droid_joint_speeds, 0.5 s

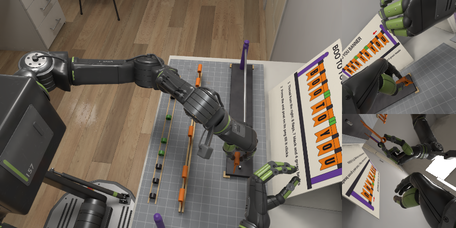R joints 71 9 -45 35 -31 54 5, 734 7 238, 83 55 12, -56 79 27, 6, tips 15 36 124, 21 58 125, 4 58 125, -13 58 122, -28 60 109. L joints 77 19 -58 79 43 -90 46, 628 93 135, -1 0 -100, -100 -1 1, 2, tips 15 -34 124, 17 -58 125, 6 -45 63, -10 -42 56, -22 -42 50. Torso joints 378. Base. Camera 561 -283 844, -16 57 -81, 98 17 -7

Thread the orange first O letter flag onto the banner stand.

[0.00, 0.00, 0.00, 0.00, 0.00, 0.00, 0.00, 0.93, 0.000, 0.000, 0.000, 0.000, 0.000, 0.000, 0.000, 0.000, 0.000, 0.000, 0.000, 0.000, 0.000, 0.000, 0.000, 0.03, -0.03, 0.01, -0.19, 0.00, 0.09, -0.11, 1.00, 0.004, 0.000, 0.000, 0.000, 0.000, 0.000, 0.000, 0.000, 0.000, 0.000, 0.000, 0.000, 0.000, 0.000, 0.000, 0.000, 0.000, 0.000, 0.000]
